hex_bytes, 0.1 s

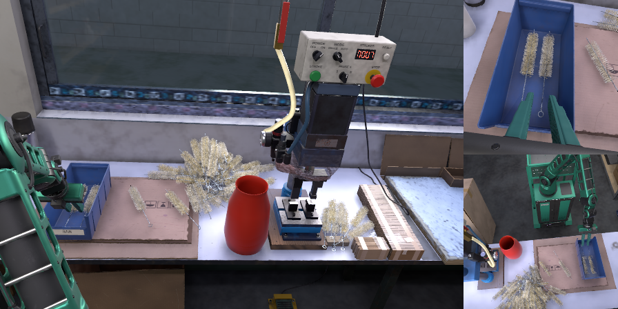R -461 810 924, -3 85 53, 100 0 5, 28. Camera 929, 4 52 85, 100 -8 0

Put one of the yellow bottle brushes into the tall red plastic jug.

7A68118BE800800800C8A
